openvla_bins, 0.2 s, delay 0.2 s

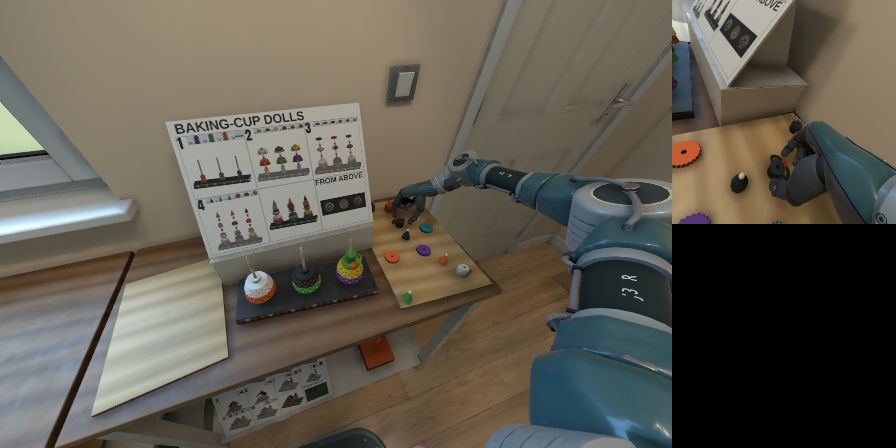R 214 -22 717, -19 83 53, -82 -43 37, 21, tips 15 21 125, 15 72 125, 7 43 74, -10 40 66, -22 39 60. Base. Head -14 43. Camera 1284, 0 -73 -69

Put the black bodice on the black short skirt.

127 131 131 128 128 128 57 128 128 128 128 128 128 128 128 128 128 128 128 128 128 128 128 128 128 128 128
